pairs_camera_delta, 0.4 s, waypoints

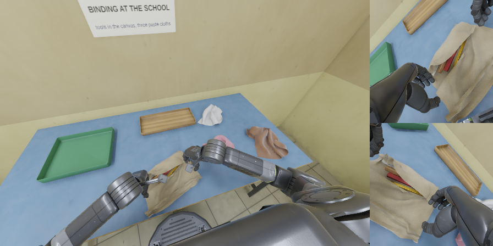R 31 207 625, 1 78 63, -62 -49 62, 44, tips 15 17 124, 21 76 125, 4 76 125, -12 77 122, -27 79 109. L -165 285 543, 6 83 56, 27 53 -80, 36, tips 15 -22 124, 21 -73 125, 4 -73 125, -12 -73 122, -27 -75 109. Base. Camera 663, 0 -69 -73

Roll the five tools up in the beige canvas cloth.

R: position x=-35 y=-31 z=+45 rotation rx=+5.5 ry=-1.8 rz=+2.4 grip=-1 thumb thumb_x=+0 thumb_y=+0 thumb_z=+0 index index_x=+0 index_y=+0 index_z=+0 middle middle_x=+0 middle_y=+0 middle_z=+0 ring ring_x=+0 ring_y=+0 ring_z=+0 little little_x=+0 little_y=+0 little_z=+0 | L: position x=-23 y=-41 z=+55 rotation rx=+12.1 ry=-2.5 rz=+2.5 grip=+1 thumb thumb_x=+0 thumb_y=+0 thumb_z=+0 index index_x=+0 index_y=+0 index_z=+0 middle middle_x=+0 middle_y=+0 middle_z=+0 ring ring_x=+0 ring_y=+0 ring_z=+0 little little_x=+0 little_y=+0 little_z=+0
